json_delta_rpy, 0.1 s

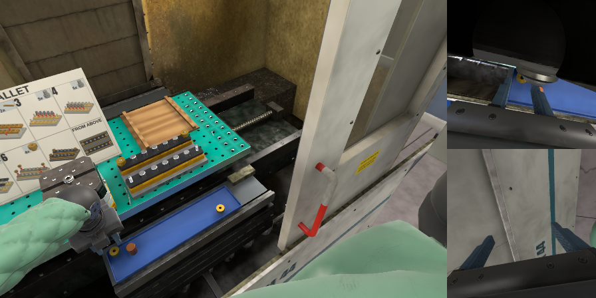R 240 -274 725, 81 8 -58, -57 -10 -81, 110. L 582 503 910, 10 1 -99, 9 -100 0, 38. Base. Camera 135 370 1568, 64 -32 -70, -49 -87 -4

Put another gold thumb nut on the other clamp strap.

{"left": {"position": {"x": 0.0, "y": 0.3, "z": -3.1}}}
